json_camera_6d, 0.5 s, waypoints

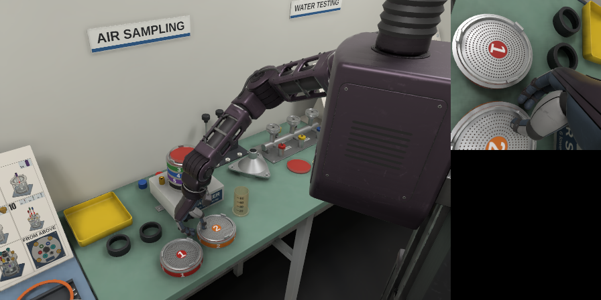R -76 215 924, 42 73 53, -90 42 14, 22, tips 13 22 104, 20 56 105, 5 57 106, -8 34 56, -18 33 51. Base. Camera 1487, 1 -84 -54
{"arm": {"position": [-0.076, 0.215, 0.924], "rotation": [0.122, 0.537, -0.835, -0.898, 0.418, 0.137], "gripper": 0.022, "thumb": [0.013, 0.022, 0.104], "index": [0.020, 0.056, 0.105], "middle": [0.005, 0.057, 0.106], "ring": [-0.008, 0.034, 0.056], "little": [-0.018, 0.033, 0.051]}, "base": [0.000, 0.000, 0.000]}

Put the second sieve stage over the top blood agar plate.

{"arm": {"position": [-0.076, 0.214, 0.924], "rotation": [0.131, 0.534, -0.835, -0.897, 0.422, 0.130], "gripper": 0.011, "thumb": [0.013, 0.026, 0.104], "index": [0.020, 0.050, 0.105], "middle": [0.005, 0.049, 0.105], "ring": [-0.008, 0.034, 0.054], "little": [-0.017, 0.032, 0.050]}, "base": [0.000, 0.000, 0.000]}
